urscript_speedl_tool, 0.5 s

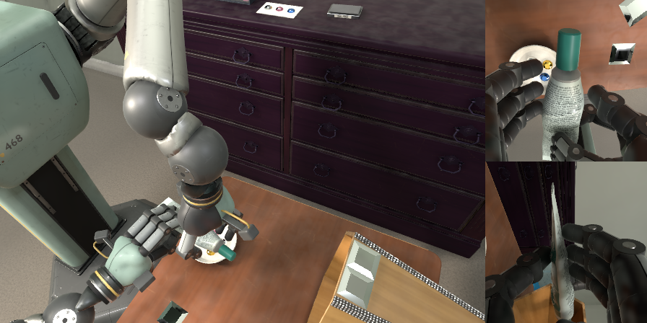R -170 535 336, 67 -1 75, -3 -100 2, 11, tips 0 -22 145, 23 5 145, 0 7 146, -23 8 146. L -108 537 293, -11 99 2, -62 -5 -78, 43, tips 0 31 144, 23 -31 146, 0 -30 147, -23 -30 146. Camera 698, -6 75 66, 100 8 0

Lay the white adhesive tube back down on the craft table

speedl(in_tool([0.000, 0.000, 0.000, 0.00, 0.00, 0.00]), a=5) # right
rq_move(255) # right
set_thumb([0.000, 0.000, 0.000]) # right
set_index([0.000, 0.000, 0.000]) # right
set_middle([0.000, 0.000, 0.000]) # right
set_ring([0.000, 0.000, 0.000]) # right
speedl(in_tool([0.001, 0.000, 0.000, 0.00, 0.00, 0.01]), a=5) # left
rq_move(196) # left
set_thumb([0.000, -0.011, 0.001]) # left
set_index([0.000, 0.015, 0.000]) # left
set_middle([0.000, 0.015, 0.000]) # left
set_ring([0.000, 0.000, 0.000]) # left
